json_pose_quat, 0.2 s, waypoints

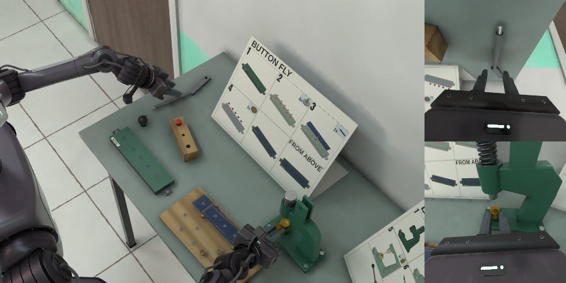R 643 -200 62, 86 32 -41, 35 -94 0, 15. L 624 383 54, 67 1 -74, -2 100 0, 34. Base. Camera 165 -725 1388, 28 52 -80, 88 -47 0
{"right": {"position": [0.643, -0.200, 0.062], "rotation": [0.095, -0.826, -0.148, -0.536], "gripper": 0.015}, "left": {"position": [0.624, 0.383, 0.054], "rotation": [0.359, -0.009, 0.933, 0.002], "gripper": 0.034}, "base": [0.000, 0.000, 0.000]}

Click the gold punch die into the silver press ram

{"right": {"position": [0.661, -0.194, 0.062], "rotation": [0.095, -0.826, -0.148, -0.535], "gripper": 0.000}, "left": {"position": [0.624, 0.383, 0.053]}}
